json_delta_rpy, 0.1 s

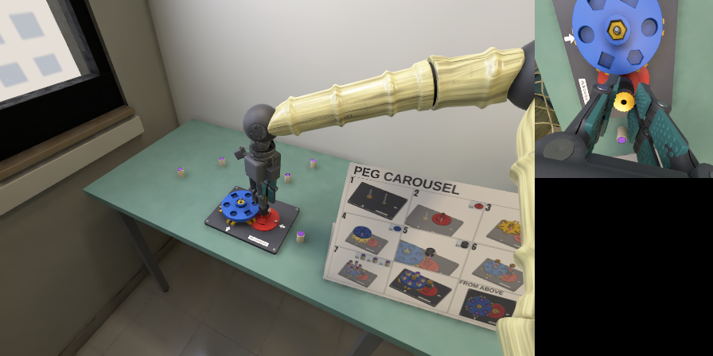R 643 -22 105, -1 -1 -100, 61 -79 0, 22. Base. Head -3 41. Camera 135 -5 612, 76 -4 -65, -5 -100 0

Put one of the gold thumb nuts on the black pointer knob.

{"arm": {"position": {"x": 0.2, "y": 0.3, "z": -2.0}, "grip": 0.12}}
